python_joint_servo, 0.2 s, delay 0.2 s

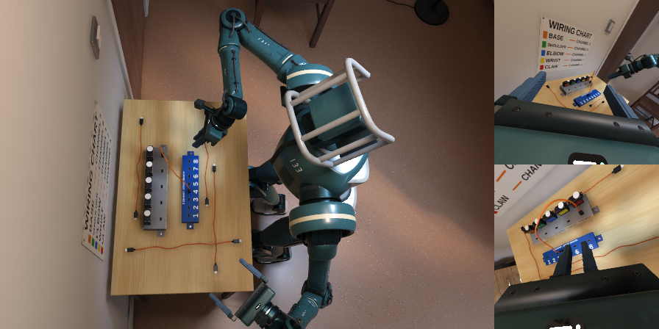R joints 87 48 -91 141 54 -82 -71, 385 -113 179, 52 16 -84, -16 -95 -28, 19. L joints -11 26 63 131 -67 88 -30, 308 348 306, 71 -70 -12, -69 -72 10, 110. Torso joints 333. Base. Camera 422 465 1505, -14 -35 -93, -99 5 13
right.servo_j([1.524, 0.839, -1.588, 2.458, 0.951, -1.431, -1.240])
right.gripper.move(0.019)
left.servo_j([-0.196, 0.447, 1.104, 2.284, -1.166, 1.536, -0.524])
left.gripper.move(0.110)
torso.move(0.333)
base.move(0.000, 0.000, 0.000)

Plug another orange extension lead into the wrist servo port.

right.servo_j([1.465, 0.729, -1.422, 2.357, 1.180, -1.379, -0.815])
